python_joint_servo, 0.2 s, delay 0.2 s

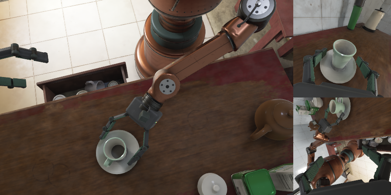R joints 56 101 -40 62 144 -113 -4, 455 -603 645, 0 71 -71, 0 -71 -71, 138. L joints 89 -7 -88 51 28 -22 67, 682 -448 451, 51 -73 -46, -82 -58 0, 113. Torso joints 321. Camera 791 -378 1218, -32 8 -95, 24 97 0
right.servo_j([0.982, 1.759, -0.691, 1.082, 2.512, -1.976, -0.065])
right.gripper.move(0.138)
left.servo_j([1.562, -0.129, -1.543, 0.886, 0.494, -0.392, 1.168])
left.gripper.move(0.113)
torso.move(0.321)

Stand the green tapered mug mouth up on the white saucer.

right.servo_j([0.982, 1.760, -0.691, 1.083, 2.513, -1.976, -0.065])
left.servo_j([1.554, 0.028, -1.520, 1.179, 0.400, -0.526, 1.257])
left.gripper.move(0.122)
